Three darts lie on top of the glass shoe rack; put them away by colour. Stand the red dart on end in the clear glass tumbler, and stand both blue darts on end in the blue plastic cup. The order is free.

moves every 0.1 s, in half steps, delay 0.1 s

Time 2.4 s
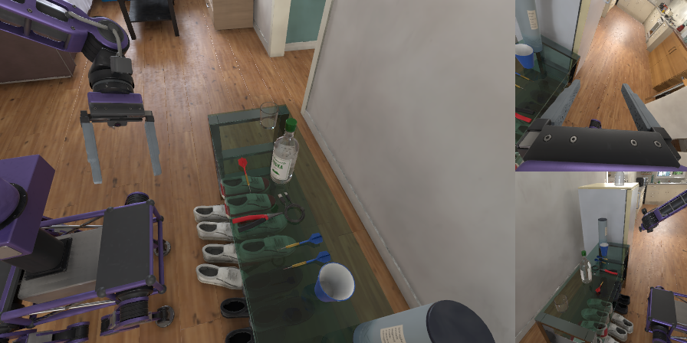C552 R451588313526550417417468454080e367512330

hold
R500504504502504499500
R499512510506512499500
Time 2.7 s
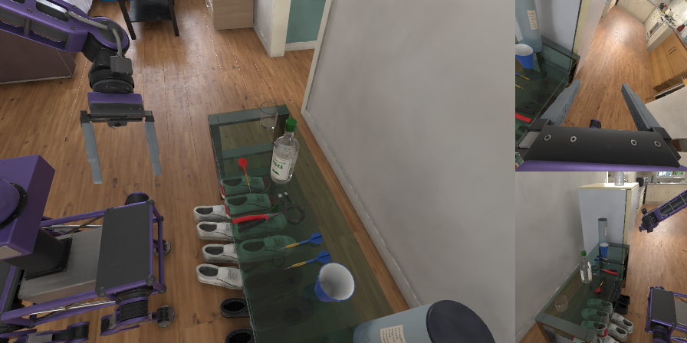C552 R451589313526550417416469455080e367512330

R501524521511526495500
R501536532519542493500
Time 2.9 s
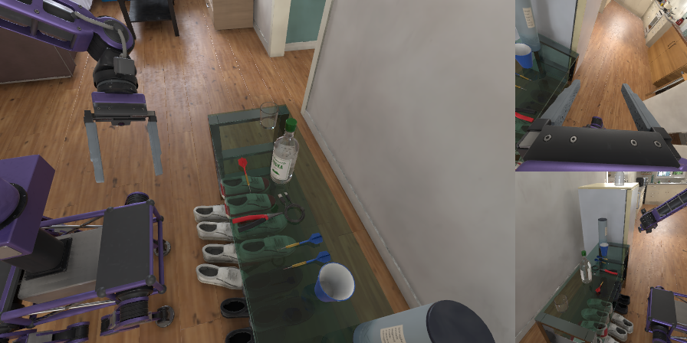C552 R451591315519553417412472462080e371514332

R502544541523552491500
R501546544523556488500
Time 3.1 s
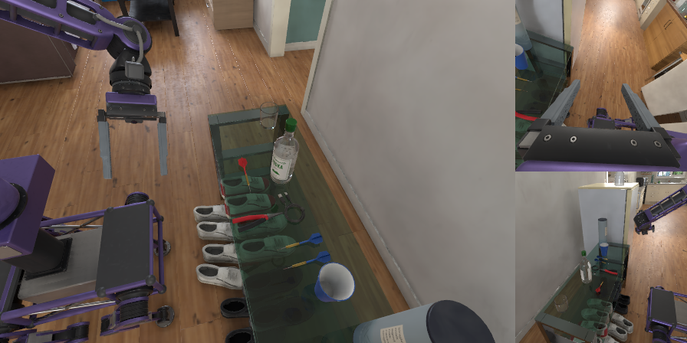C552 R451596320505560420405477477080e379517334

R500546547520558488500
R502546546520558488500
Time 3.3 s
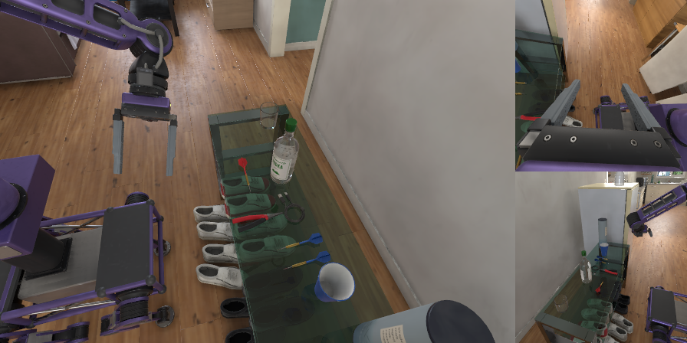C552 R451601325491566425402483497080e386520337

R505546546519558486500
R505546546519558486500
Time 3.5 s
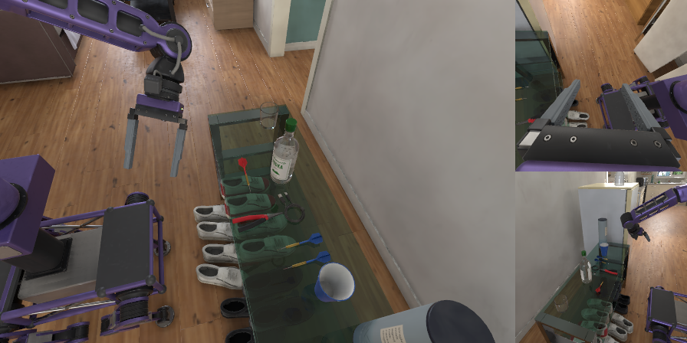C552 R451606330479572434402488518080e392524338

R507548550518560487500
R510546550518560487500
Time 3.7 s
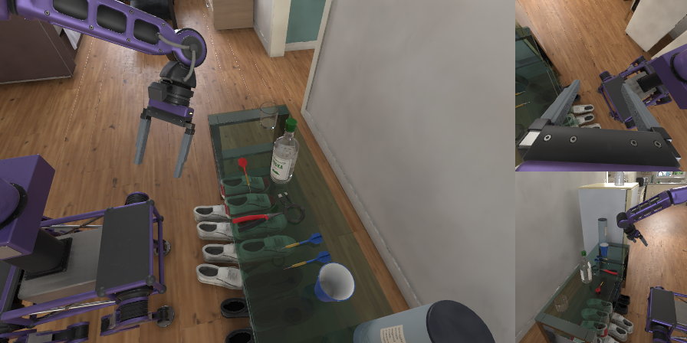C552 R452611335469577445408490539080e397528339

R512546551515560486500
R512546551514558484500
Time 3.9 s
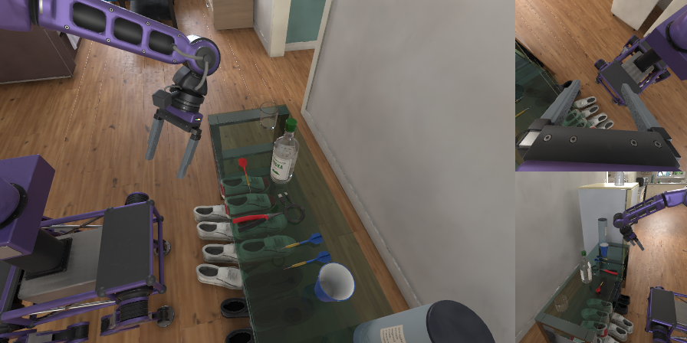C552 R453616341461582457419492558080e401531339

R515548552512560486500
R518548552512560486500
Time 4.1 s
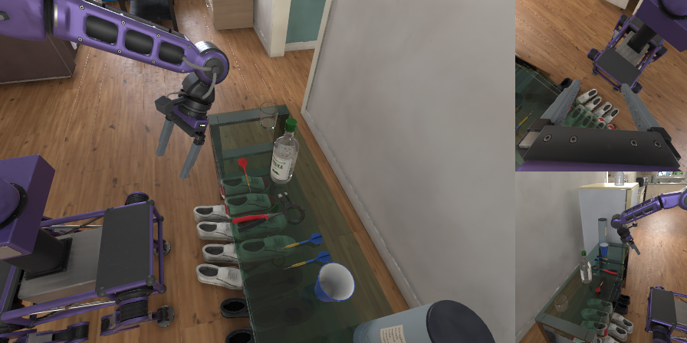C552 R455621347458586470434493575080e404534339

R522548555512560486500
R523546556511560487496
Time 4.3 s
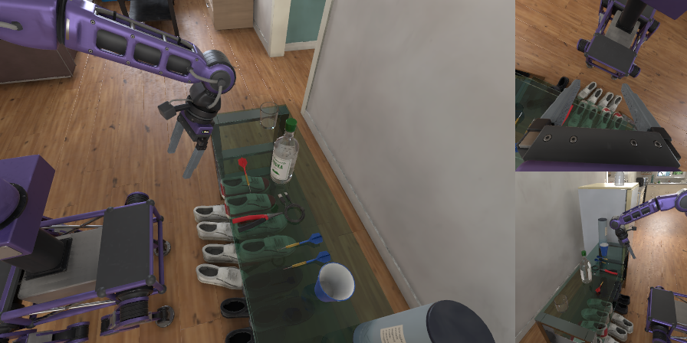C552 R457626353457589484452493587080e407536339

R525546557511562487500
R528546558508562486489
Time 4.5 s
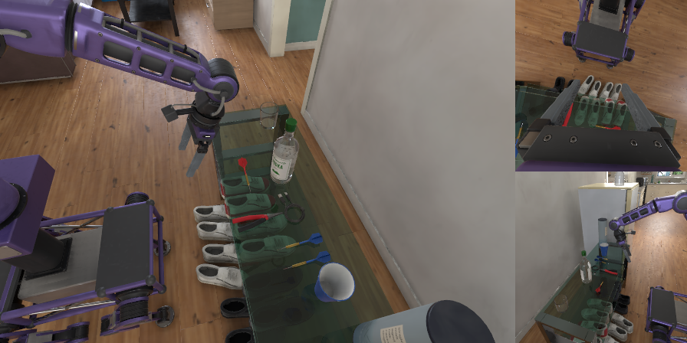C552 R460631359459591497473491596076e408538339

R530544557505562485500
R531546558505560485493
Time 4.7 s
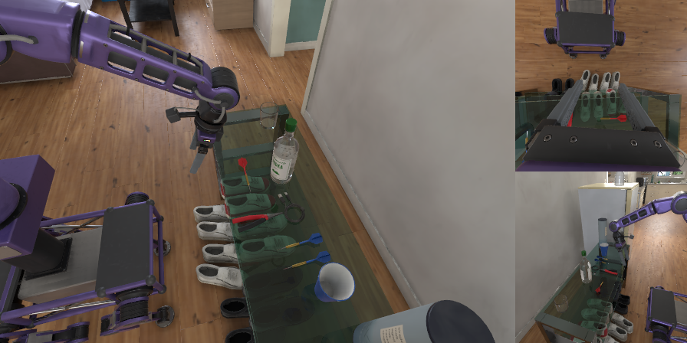C552 R463636365465593507496491599069e409539340

R533546557505560485500
R535546558503562486494
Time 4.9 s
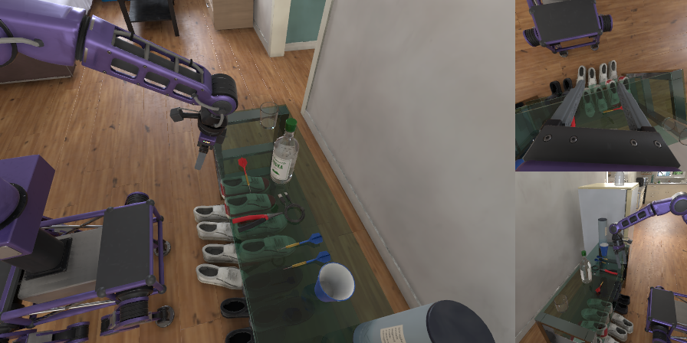C552 R467641372472595516518489598062e410539341

R537544557501562486500
R539544556500562484493
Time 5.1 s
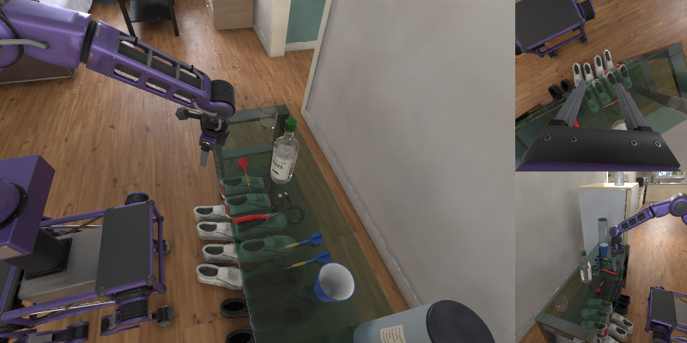C552 R471646378481596522540487591056e410540343

R538544554500562484500
R538544552498560485500
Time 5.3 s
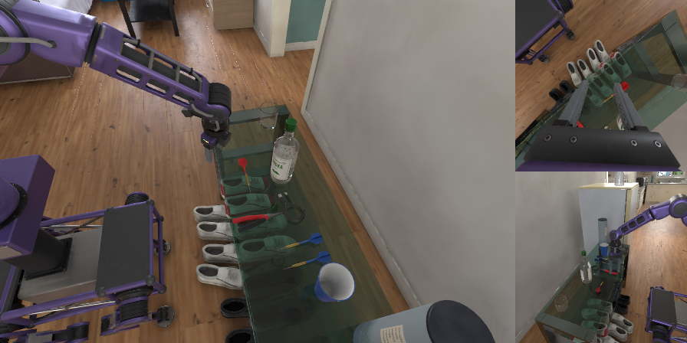C552 R475651384492597525559485579049e409541347

R540544551497560483500
R538544552499562482500
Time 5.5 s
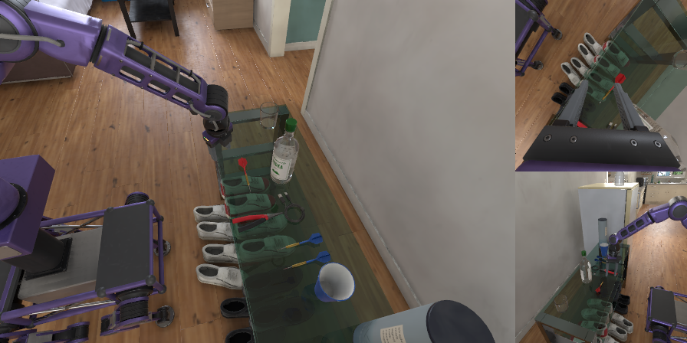C552 R480656389503597524575482564049e409543353

R537542550500560484500
R538540547500558484503
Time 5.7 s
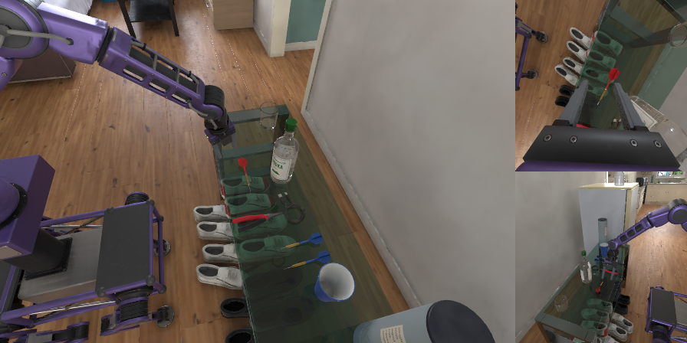C552 R484660395514597522586477545049e407546359

R530532538499546487500
R517520525499532491496
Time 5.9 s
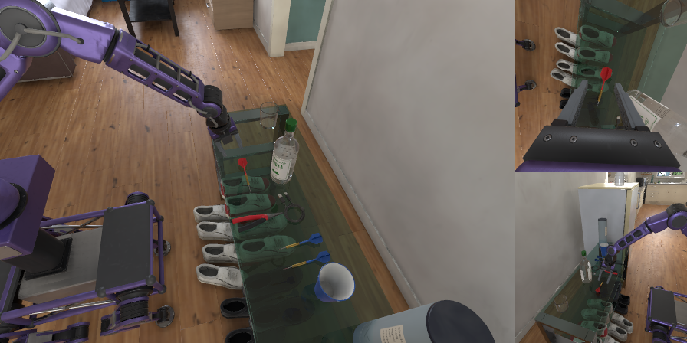C552 R487664399522596518592473529052e406550366

R510510513500518493500
hold
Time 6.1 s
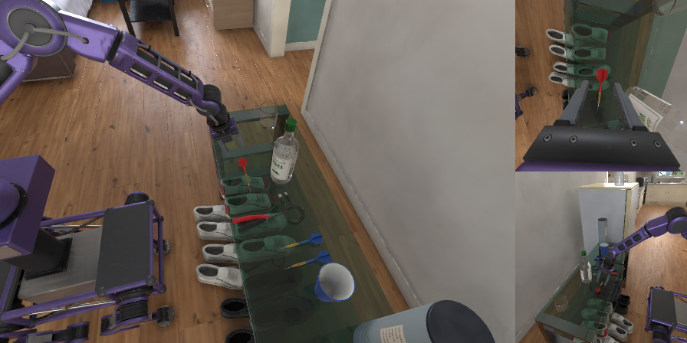C552 R488665401526595516593471521047e405552369

hold
hold
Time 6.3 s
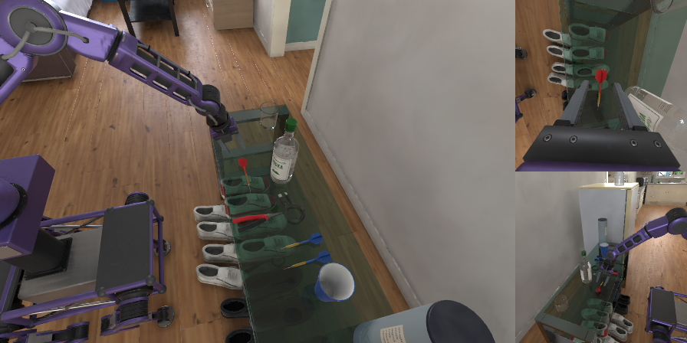C552 R488666401527595516593470521047e405552369

R500500500
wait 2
R505514501
R510532501
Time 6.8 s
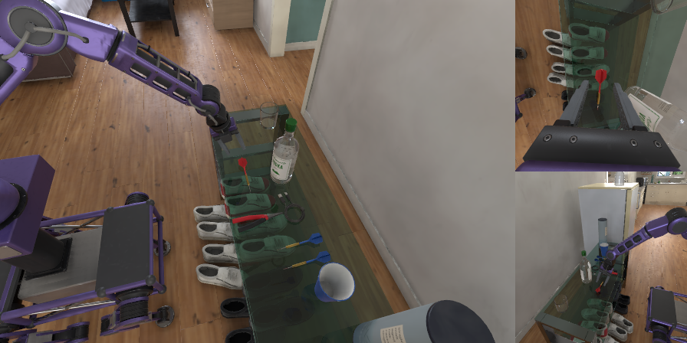C552 R489666401527595516593470521047e405552369

R515552502
R518562506500502500500
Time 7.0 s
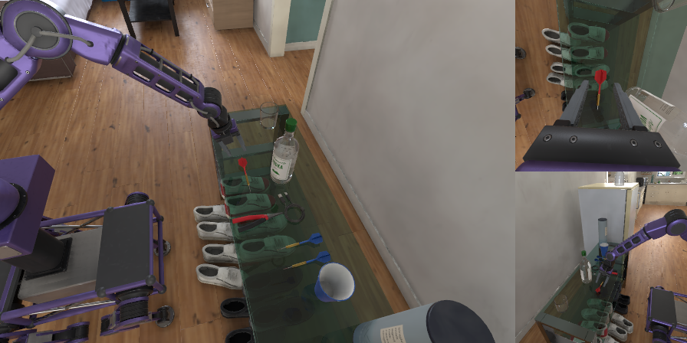C552 R490670401527595516593470521047e408557370

R519562507
R516550507
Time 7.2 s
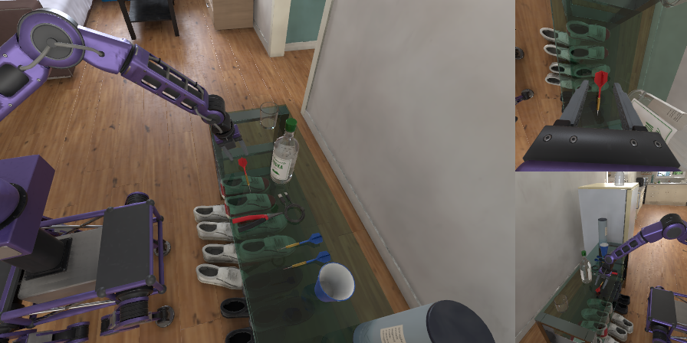C552 R492678402526595516593471521047e411563371

R510536505
R507524503
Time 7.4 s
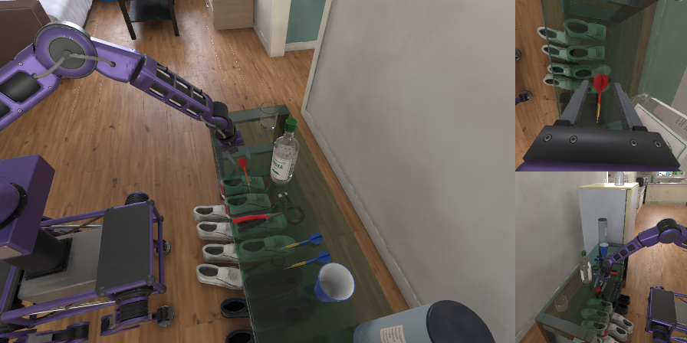C552 R493682402526595516593471520047e412566372

R503510501
hold
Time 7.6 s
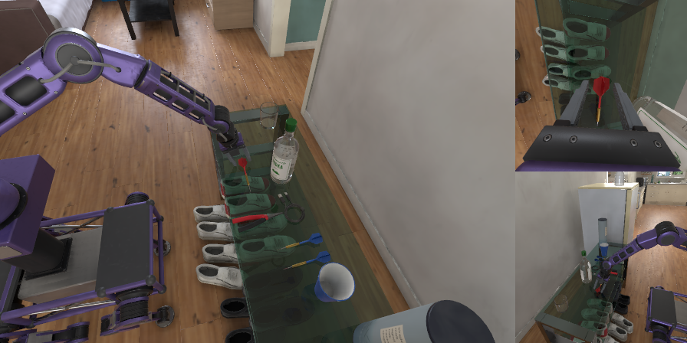C552 R494684402527595516593471520047e413568372

hold
R501500502500500500470
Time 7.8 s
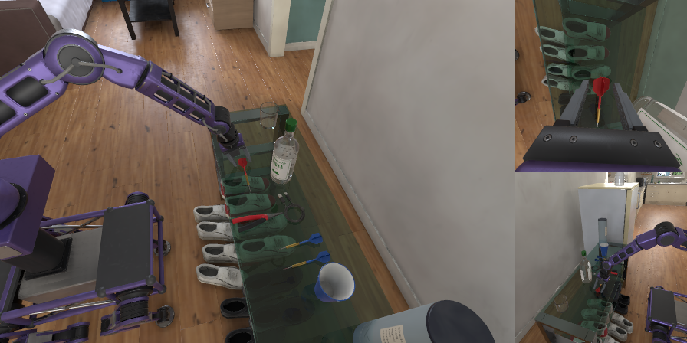C552 R494684402527595516593470520047e413567372

hold
hold
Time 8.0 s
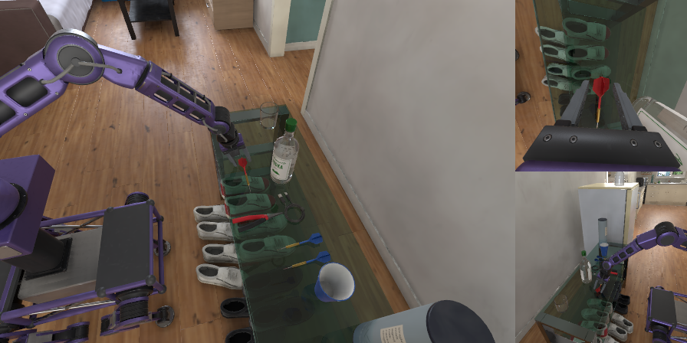C552 R494684403527595516593470520031e413568372

hold
hold
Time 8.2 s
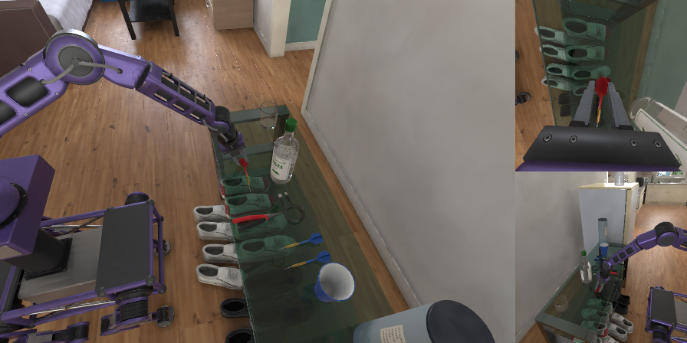C552 R494685403527595516593470520022e413568372

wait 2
R499500498500500500490
hold
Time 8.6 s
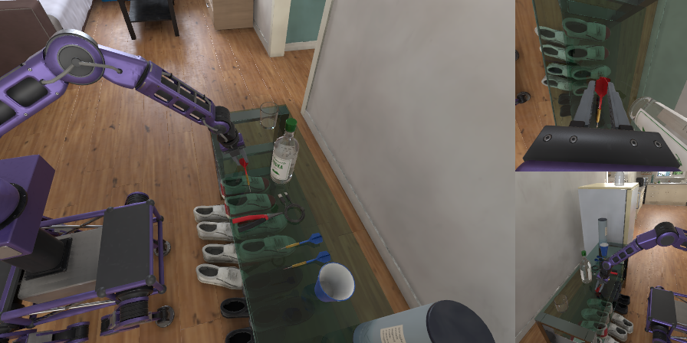C552 R494684402527595516593470520022e413568372

R500500500
hold
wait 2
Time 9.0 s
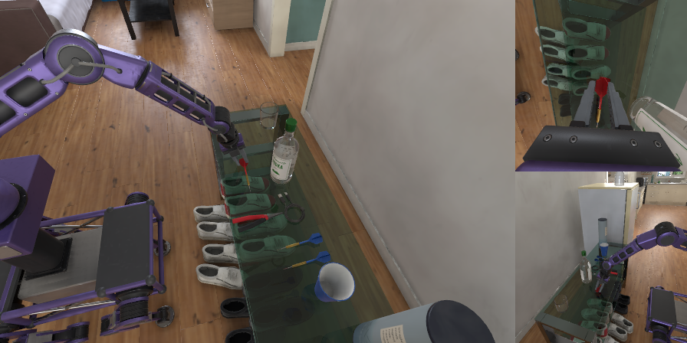C552 R494684402527595516593470520022e413568372

R492476495
R486448492
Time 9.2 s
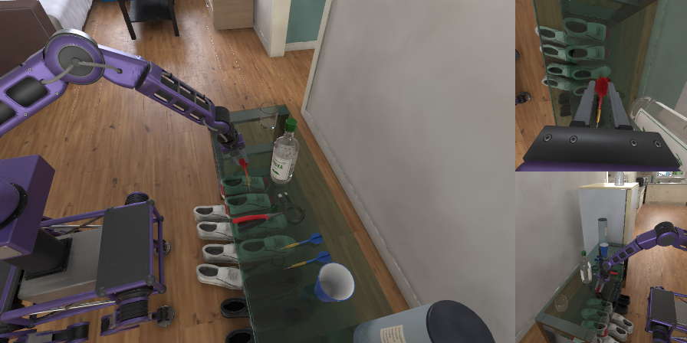C552 R493683402527595516593470520022e412566371

R481428488
R480428486
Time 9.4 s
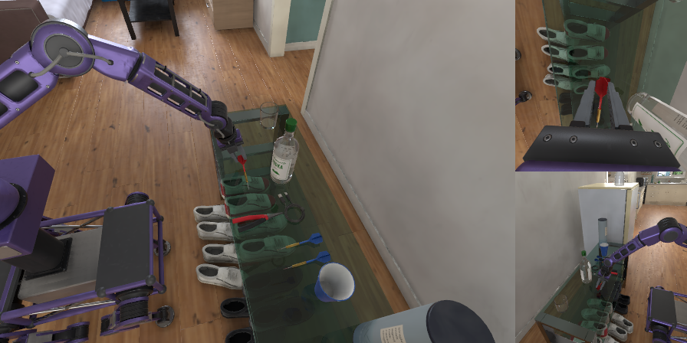C552 R491675401527595516593470520022e409559370

R486452492
R495484499
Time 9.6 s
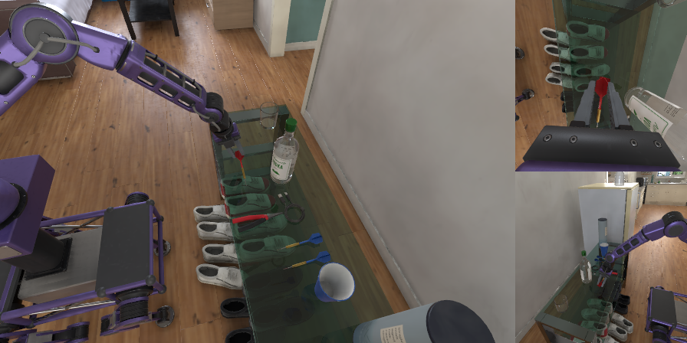C552 R490669400527595516593470520022e406554369

hold
hold
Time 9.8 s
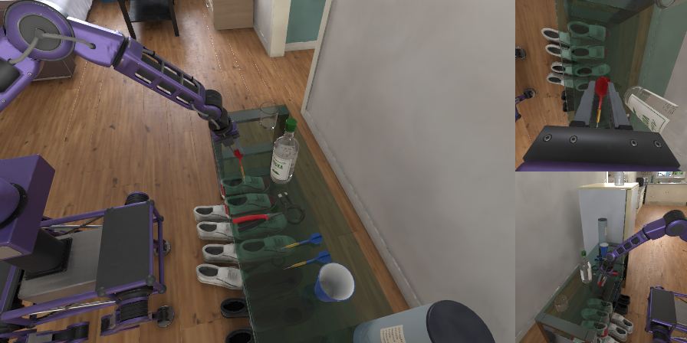C552 R490669400527595516593470520022e406554369

R499484503503500498500
R502462511508498498500
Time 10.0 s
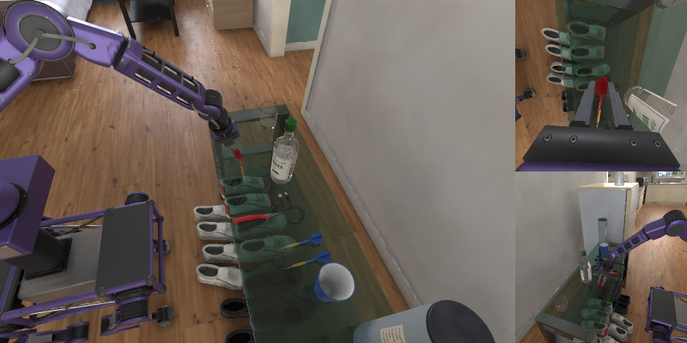C552 R490668400527595517593470520022e406553369

R509436534522498494500
R519422561536500490500
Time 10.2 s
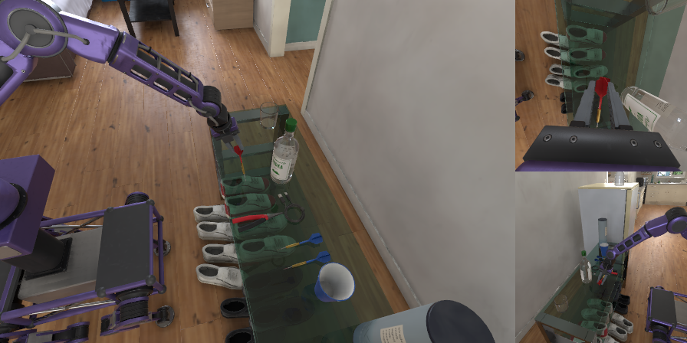C552 R490661404529593524592466519022e406549365

R528418584549504491500
R533424600556510496500
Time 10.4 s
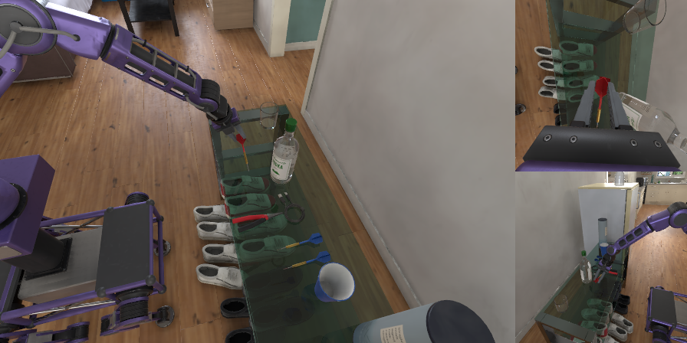C552 R493652412532586539591461511022e407546359

R537430599557518501500
R537438595555526506500
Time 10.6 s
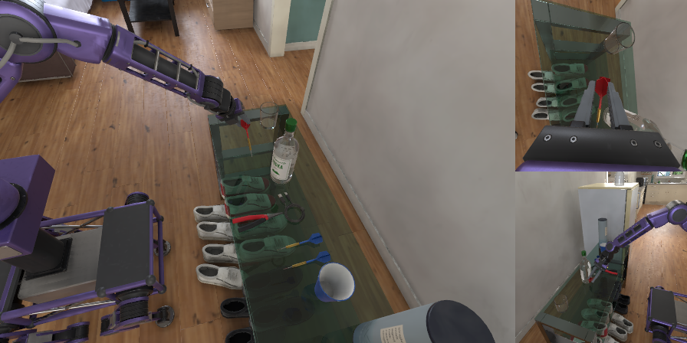C552 R497645423535577554592460497022e411547353

R538448589554534507500
R536454579549538508500
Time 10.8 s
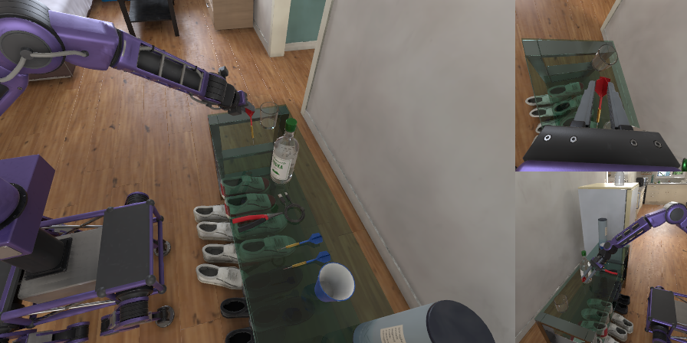C552 R501639433540566563591465478022e415549350

R529464562539534507500
R521476546529528506500
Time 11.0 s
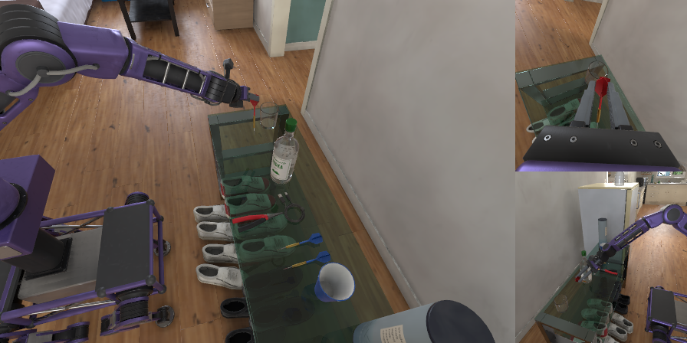C552 R504635440547558567588472462022e419553345

R519482540524524504500e559576431
R525476541525526503500e557594440
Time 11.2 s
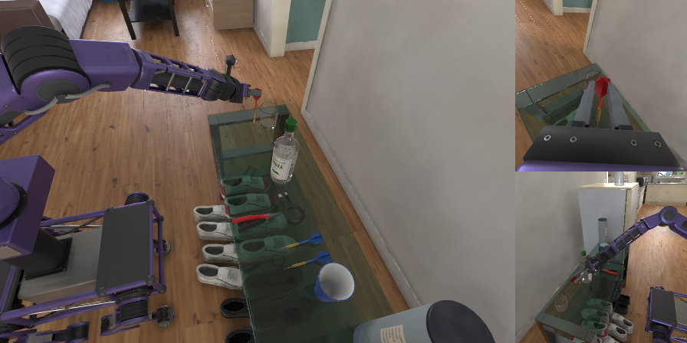C552 R506633444552553567585478451022e424560339

R531468547530532503500e549604468
R537460557536538501500e533602504
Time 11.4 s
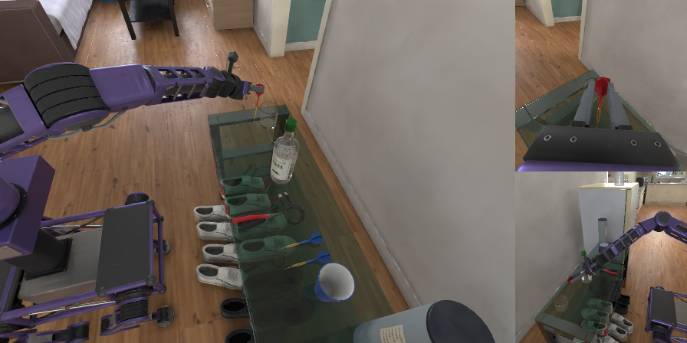C552 R509630449559547565578485440022e430571335

R537464557536536501500
R529474548526524501500
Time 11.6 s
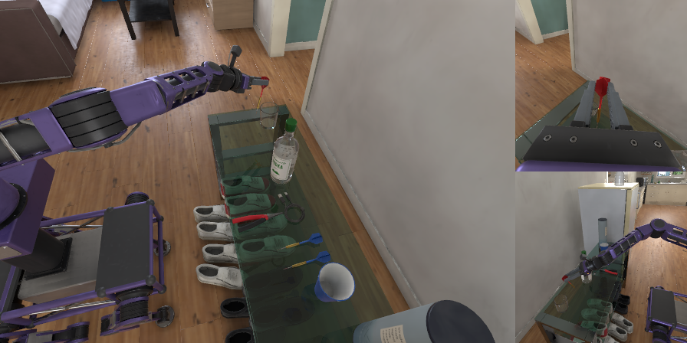C552 R513626455568540562569494428022e432580338

R519484531515512498500
R506494517506504499500
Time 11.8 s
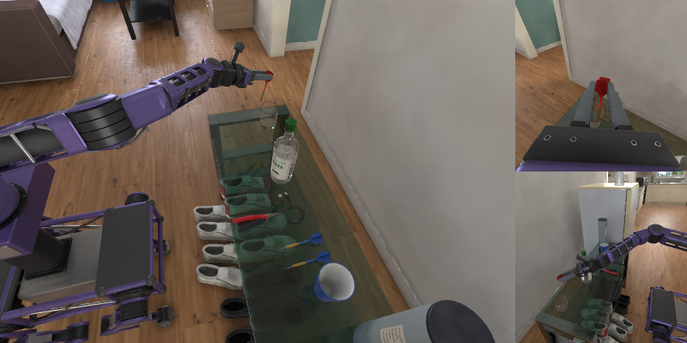C552 R516624458571536560565498424022e432584342

R500498507
hold
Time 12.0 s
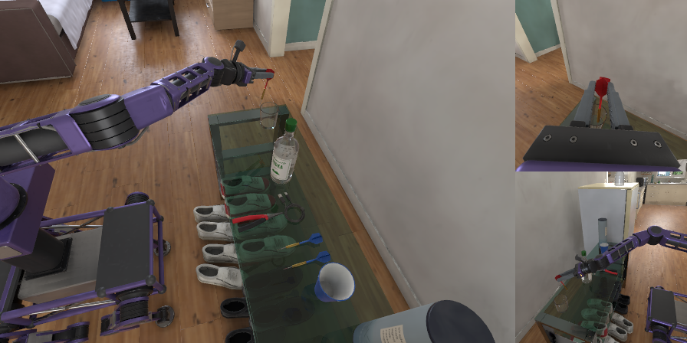C552 R516624459571535560565499424022e431584343

hold
R508506509
R520512521
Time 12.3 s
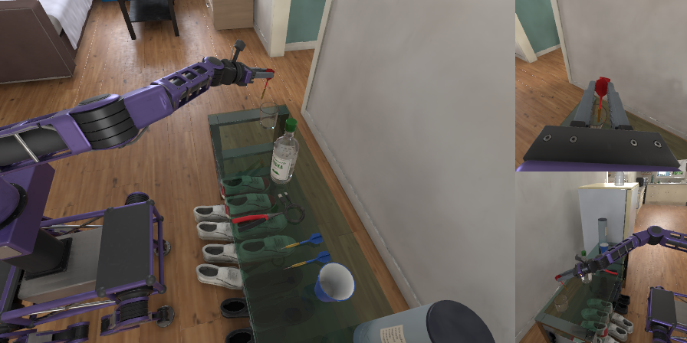C552 R516624459571535561565499424022e431585344

R536522536
R548528544498502501500
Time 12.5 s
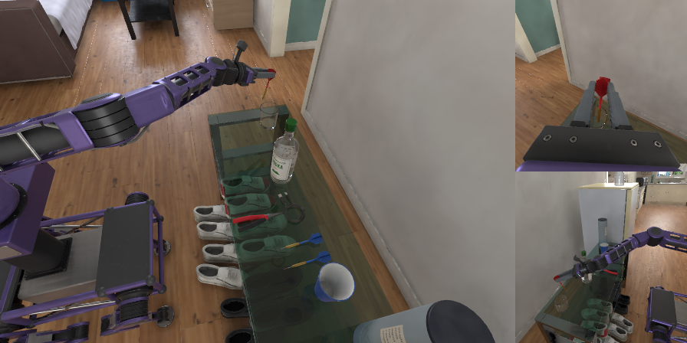C552 R519626462571536561565499424022e430587351

R540544539
R526558527
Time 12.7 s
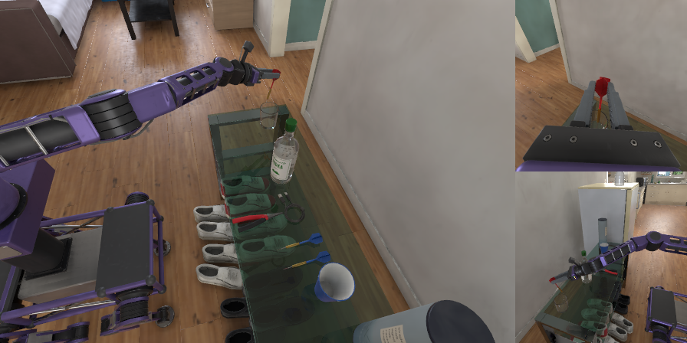C552 R524630467571536560565499424022e426593361

R511576510
R498582501
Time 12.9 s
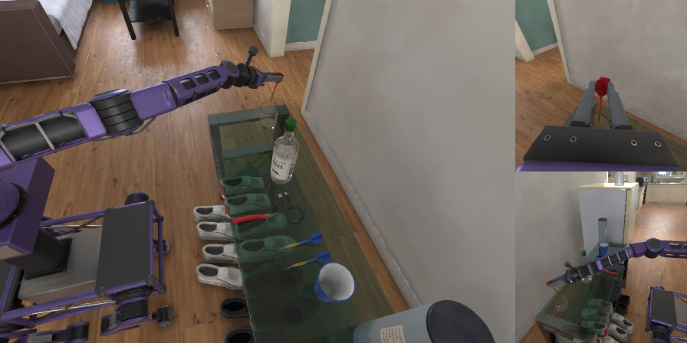C552 R526637469571537560565499424022e424600365

R497574495
R495562496
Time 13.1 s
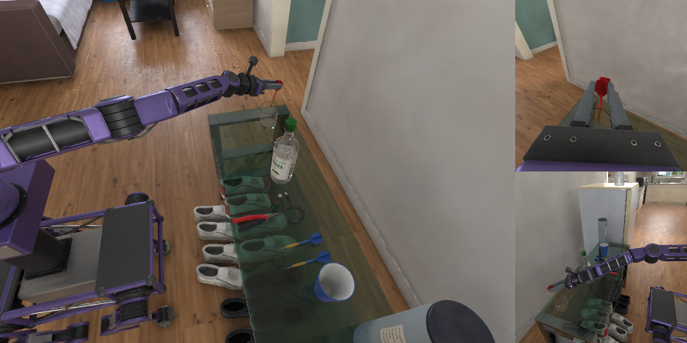C552 R526646468571536560565498424022e423605366

R498540497
R499522498
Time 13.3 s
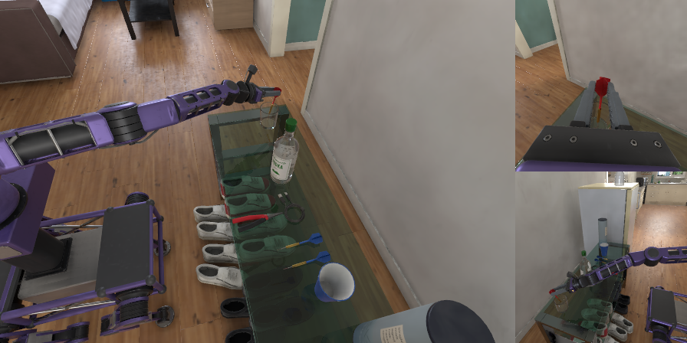C552 R525652468571536560565499424022e423608366

hold
hold
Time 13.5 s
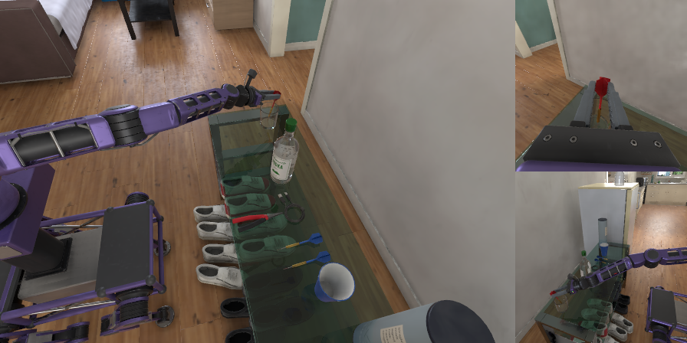C552 R525654468572536560565498424022e423609366

hold
R500500500500500500518
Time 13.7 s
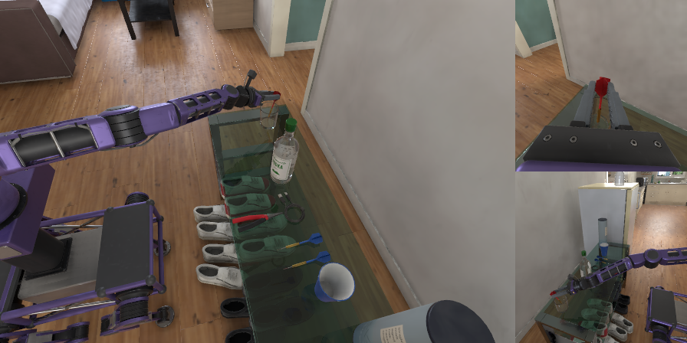C552 R525654468572536560565499424022e423609366

hold
hold
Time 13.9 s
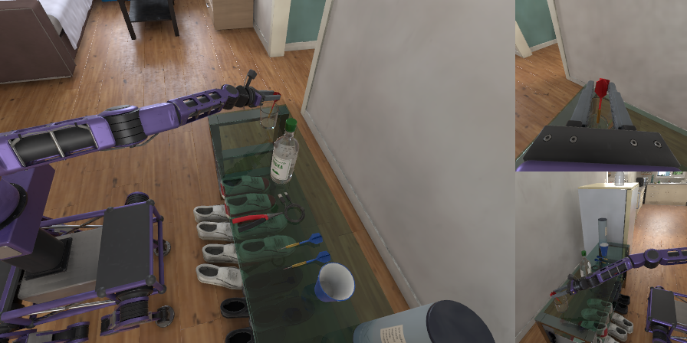C552 R525654468572536560565498424040e423609366

hold
hold
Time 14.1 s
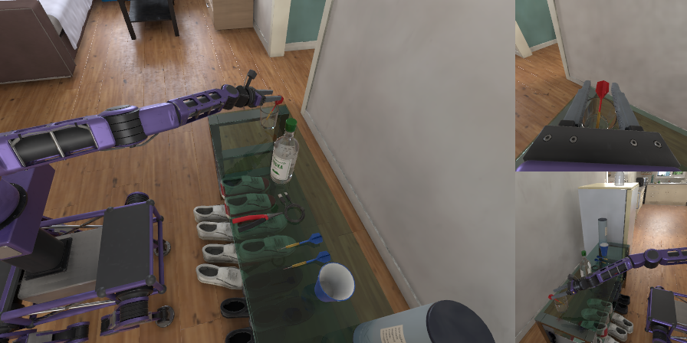C552 R525654468572536560565498424040e423609366

hold
R495494496
